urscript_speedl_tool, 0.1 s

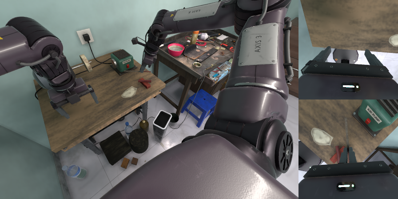R -43 419 570, -37 92 8, 4 -7 100, 5. L -279 398 284, 0 100 0, 78 0 62, 110. Camera 497, 0 77 64, 100 0 0

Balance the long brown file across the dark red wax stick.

speedl(in_tool([-0.025, -0.038, -0.008, -0.27, -0.05, 0.68]), a=5) # right
rq_move(241) # right
speedl(in_tool([0.000, 0.000, 0.000, 0.00, 0.00, 0.00]), a=5) # left
rq_move(0) # left
